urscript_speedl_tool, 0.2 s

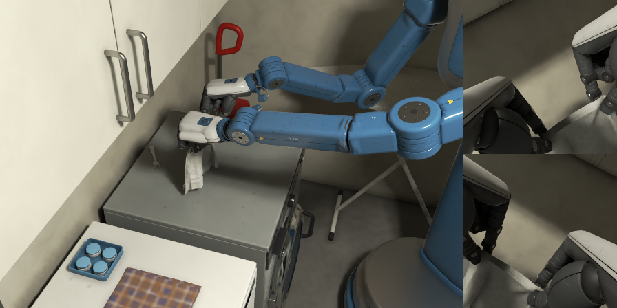R -79 979 1341, -38 92 -9, -91 -36 19, 0, tips 21 53 178, 24 73 178, 9 64 89, -14 62 79, -31 60 72. L -123 977 1217, -27 92 29, 85 37 -38, 0, tips 21 -53 178, 24 -74 179, 9 -64 89, -14 -61 79, -31 -60 71. Camera 2044, 0 64 77, 100 0 0

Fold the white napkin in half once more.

speedl(in_tool([0.007, -0.065, 0.008, -0.01, -0.05, 0.04]), a=5) # right
rq_move(255) # right
set_thumb([0.000, 0.000, 0.000]) # right
set_index([0.000, 0.000, 0.000]) # right
set_middle([0.000, 0.000, 0.000]) # right
set_ring([0.000, 0.000, 0.000]) # right
set_little([0.000, 0.000, 0.000]) # right
speedl(in_tool([0.007, 0.067, 0.004, 0.04, 0.00, 0.03]), a=5) # left
rq_move(254) # left
set_thumb([0.000, 0.000, 0.000]) # left
set_index([0.000, 0.000, 0.000]) # left
set_middle([0.000, 0.000, 0.000]) # left
set_ring([0.000, 0.000, 0.000]) # left
set_little([0.000, 0.000, 0.000]) # left
